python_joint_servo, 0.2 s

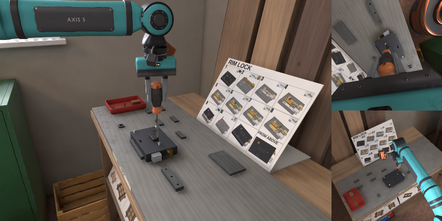R joints 7 5 86 0 89 -82, 709 -77 218, 0 0 -100, -97 25 0, 33. Camera 464 -708 478, 37 84 -41, 92 -40 0
arm.servo_j([0.117, 0.093, 1.494, -0.001, 1.549, -1.438])
arm.gripper.move(0.033)

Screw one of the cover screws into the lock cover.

arm.servo_j([0.121, 0.092, 1.493, 0.001, 1.550, -1.948])
arm.gripper.move(0.023)
